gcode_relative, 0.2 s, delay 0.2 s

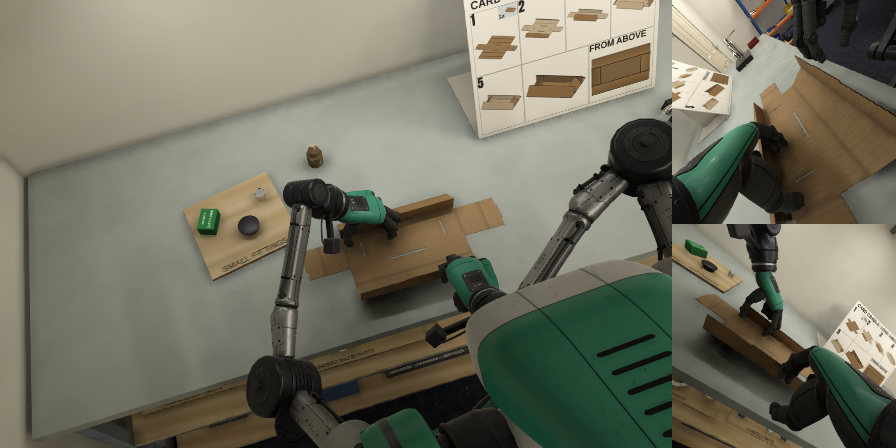R 340 -25 63, 20 -3 -98, 97 -14 20, 35, tips 15 22 124, 24 71 126, 7 72 125, -10 41 66, -21 39 59. L 531 57 16, 0 0 -100, 15 99 0, 68, tips 15 -4 124, 24 -87 125, 6 -87 124, -10 -41 65, -22 -39 59. Base. Camera -3 251 1082, 48 -12 -87, -39 -91 -10

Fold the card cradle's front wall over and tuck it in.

T1 G91 G1 X0.0 Y0.0 Z0.0 A0.0 B0.0 C0.0 S35.0
T2 G91 G1 X0.0 Y0.0 Z0.0 A0.0 B0.0 C0.0 S53.2
T2 M100 (thumb) 0.2 2.5 -0.1
T2 M100 (index) 0.2 -1.8 0.6
T2 M100 (middle) 0.1 -1.6 0.7
T2 M100 (ring) 0.0 0.1 -1.3
